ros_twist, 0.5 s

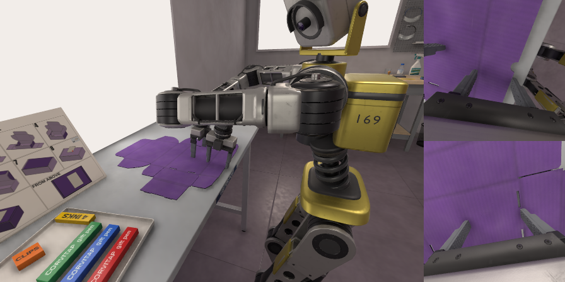R 493 -118 16, 15 1 -99, 6 -100 0, 110. L 359 -31 22, 17 1 -99, -98 -5 -17, 72. Base. Camera 49 643 438, 41 -82 -40, -90 -43 -3

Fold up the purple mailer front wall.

right_twist: {linear: {x: 0.000, y: 0.000, z: 0.000}, angular: {x: 0.00, y: 0.00, z: 0.00}}
right_gripper: {position: 0.110}
left_twist: {linear: {x: -0.006, y: 0.000, z: 0.047}, angular: {x: 0.03, y: -0.46, z: 0.00}}
left_gripper: {position: 0.070}
cmd_vel: {linear: {x: 0.000, y: 0.000}, angular: {z: 0.000}}
